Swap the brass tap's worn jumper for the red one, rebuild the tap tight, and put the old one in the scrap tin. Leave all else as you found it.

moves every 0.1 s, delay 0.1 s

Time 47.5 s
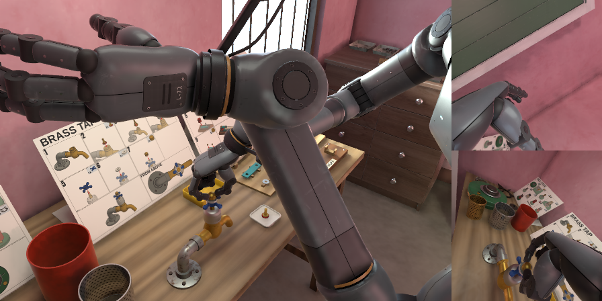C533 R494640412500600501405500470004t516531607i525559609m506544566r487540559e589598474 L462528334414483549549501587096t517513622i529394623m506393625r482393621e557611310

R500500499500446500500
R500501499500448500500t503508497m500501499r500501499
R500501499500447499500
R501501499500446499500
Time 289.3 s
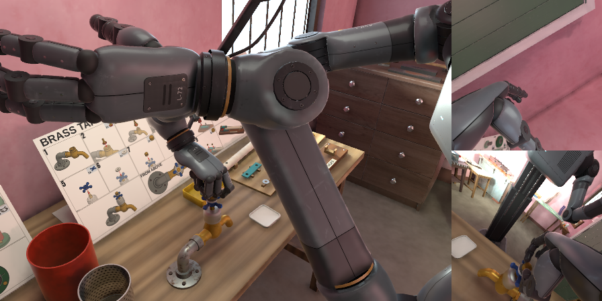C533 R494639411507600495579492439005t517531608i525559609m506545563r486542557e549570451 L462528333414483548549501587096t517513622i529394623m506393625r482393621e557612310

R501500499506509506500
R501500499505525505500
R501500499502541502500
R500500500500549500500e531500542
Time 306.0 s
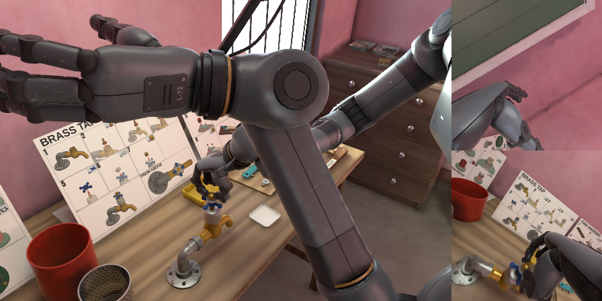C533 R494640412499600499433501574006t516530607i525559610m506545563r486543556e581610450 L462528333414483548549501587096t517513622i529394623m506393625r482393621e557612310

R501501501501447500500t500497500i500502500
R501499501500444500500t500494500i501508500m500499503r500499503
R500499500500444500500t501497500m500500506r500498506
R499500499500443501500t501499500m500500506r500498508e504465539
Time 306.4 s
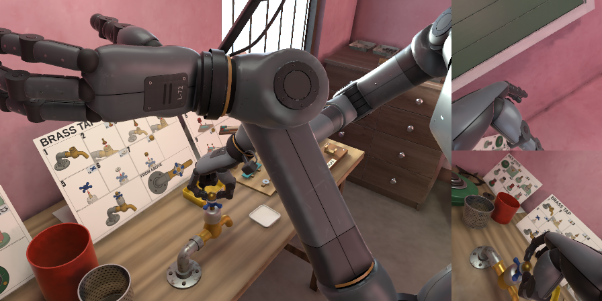C533 R494640412501600500400500508014t516524607i526565610m506545565r487542558e587600470 L463527334414483549549501587096t517513622i529394623m506393625r482393621e557612310

R498500498500444501500m500500506
R499499499500445500500i500500499m500499505r500500504
R499499501500448500500m500499504
R499499501499450500500t500500501m500500503r500500502
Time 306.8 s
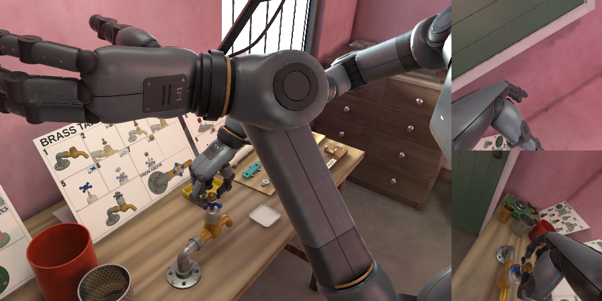C533 R494641411501600501420501440015t517525607i526568609m506544572r487540565e584588480 L462528333414483549549501587096t517513622i529394623m506393625r482393621e557612310

R499500499499451500500e472486490
R499499498499449500500m500500501
R500499498500447500500
R501498498500445500500t501501500i500499500
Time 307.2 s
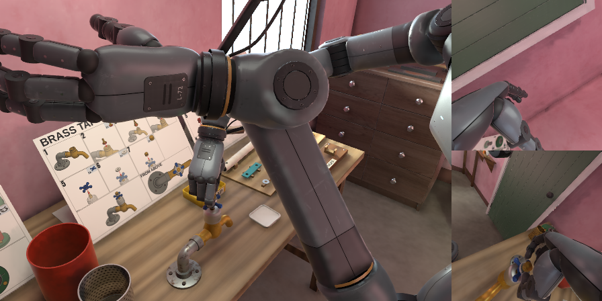C533 R493640411500600501490500400015t517524608i526568609m506544575r487540567e569579474 L462528334414483548549501587096t517513622i529394623m506393625r482393621e557612310

R502499498500444500500t501505499i500495500
R502500498500443500500
R502500498501443499500t500504500i500495500
R502499499501444499500t500499500i500495500
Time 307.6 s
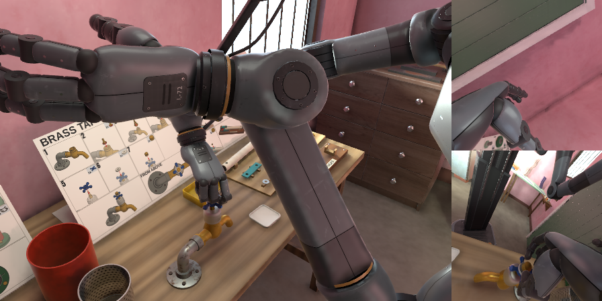C533 R494640411499600499566500425009t518528607i525563609m506544575r487540567e554576456 L462528334414483548549501587096t517513622i529394623m506393625r482393621e557612310

R501499499501459500500t500497500i500495500
R501499499501481500500i500495500
Rt499500500i500499500
Rt500504499i500498498m500500499r500500499
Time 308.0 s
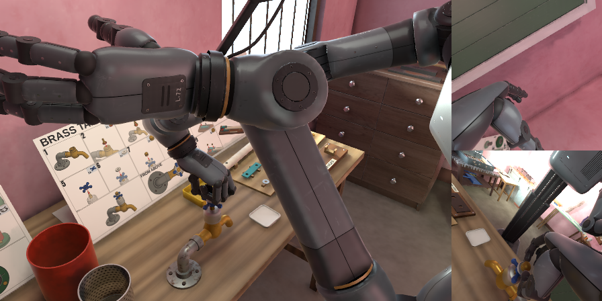C533 R495640410500600500593500462009t518526607i525559609m506544575r487540567e550574448 L462528333414483548549501587096t517513622i529394623m506393625r482393621e557612310

Rt501508498i500495497m500500497r500500497
Rt501506498i500496497
R500500500500507500500i500495498m500500497r500500497e501498506
R499500500500528500500m500500497r500500497
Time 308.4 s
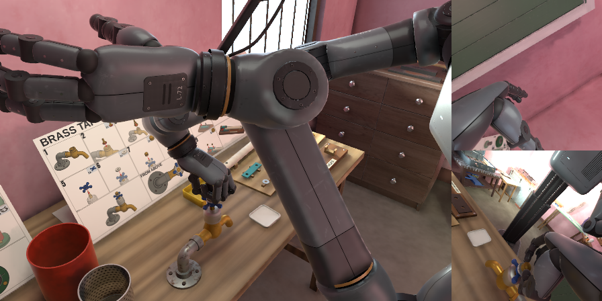C533 R495640410500600500593500463006t517529607i525558608m506544572r487540564e549574448 L462528334414483548549501587096t517513622i529394623m506393625r482393621e557612310

R499500500500546500500t501504499m500500497r500500497
R499500500499554500500t501505498i500494497m500500497r500500497e529511543
R499500501499555500500t501506498i500493497m500500497r500500497
R499500501499555500500t501507497i499492496m500500497
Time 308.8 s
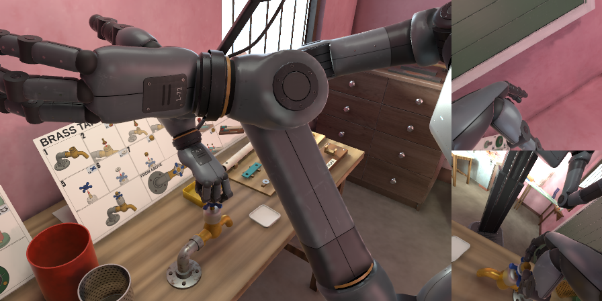C533 R494640410500600501548501413005t517529607i525558609m506544568r487540560e560578465 L462528334414483549549501587096t517513622i529394623m506393625r482393621e557612310

R499500501499555500500m500500497r500501498
R500501502499555500500t502508497i499491495m500500497r500501498e538502533
R500501501499554500500e537509524
R501501501500552500500m500501498r500501499e539530509
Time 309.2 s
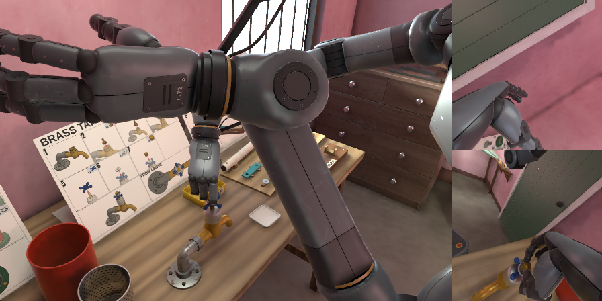C533 R493640411501600501469501405005t516530607i525558609m506544565r487541558e576581479 L462528333414483549549501587096t517513622i529394623m506393625r482393621e557612310

R501500501500552501500e536539497
R501500501500554501500
R501500501500555501500
R501500501500556500500
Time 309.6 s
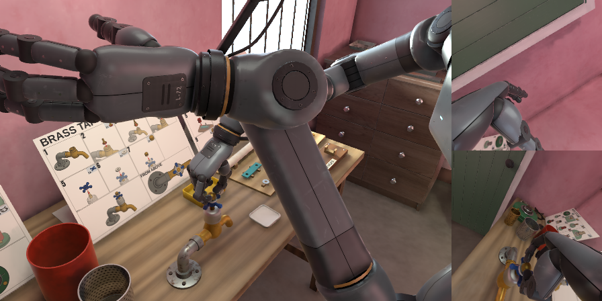C533 R493640412501600500411501454005t515530607i525558609m506545563r487542557e588596475 L462528334414483549549501587096t517513622i529394623m506393625r482393621e557612310

R502501501500556500500
R502501500501556500500
R502501500501556500500t503505498i500493496
R502501500501556499500t501502500i500498499e480516450
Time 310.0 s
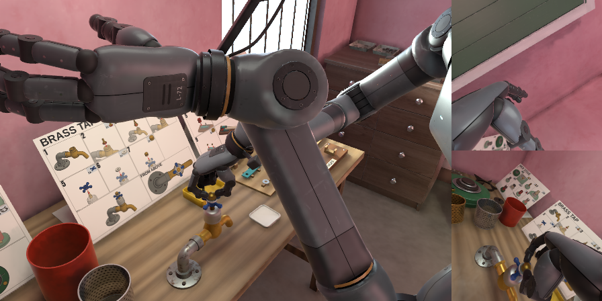C533 R494640412500600499406501535005t516530607i525558609m506545563r487542557e586609457 L462528334414483548549501587096t517513622i529394623m506393625r482393621e557612310

R502501499501548499500t500499500i500501500
R501501499502510500500
R500501500502469500500t500498500i500502500
R501500502501449500500t500497500i500502500e517486548
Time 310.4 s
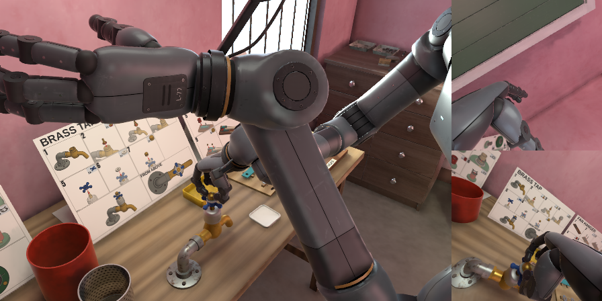C533 R494640411500600499425500567006t516529607i525560609m506545563r487542557e584611452 L462528333414483548549501587096t517513622i529394623m506393625r482393621e557612310

R501499501501444500500t500494500i501507500m500500502r500499501
R500500500500444500500t501495500i501507500m500499506r500499505
R499500498500444500500t501498500m500500506r500499505
R498499498500443501500t501501501m500500506r500499506
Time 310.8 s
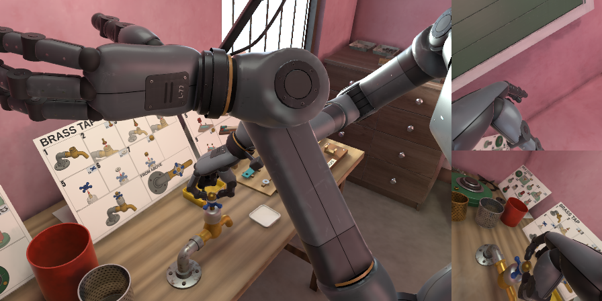C533 R494641412501600500400501502014t516524607i526565609m506545566r487541558e589604467 L463527334414483549549501587096t517513622i529394623m506393625r482393621e557612310

R499499499500444501500m500500505r500499505
R499500501499446500500t501501500m500499505
R499500501499448500500r500500503
R499499499500449500500
